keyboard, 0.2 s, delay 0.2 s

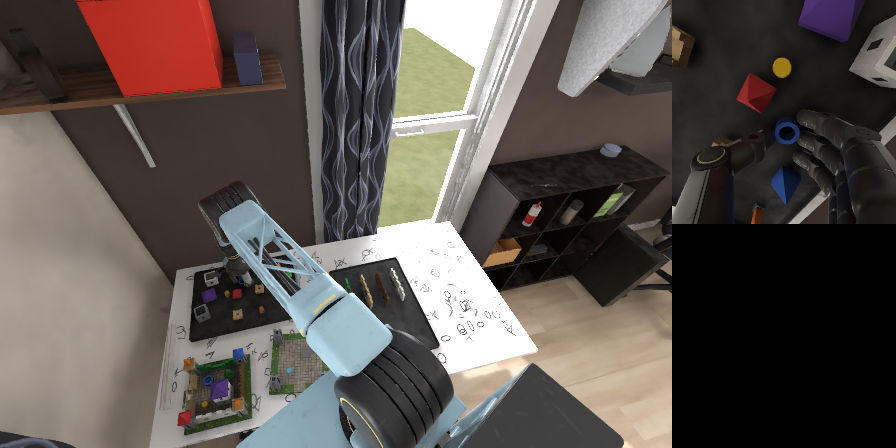R -404 1134 753, 0 100 0, -68 0 73, 26, tips 0 -23 173, 30 25 176, 0 27 176, -30 24 176. Base. Camera 1161, 0 72 69, 100 0 0

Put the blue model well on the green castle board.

> a3 r1 z26 thumb 0 -1 1 middle 0 2 0
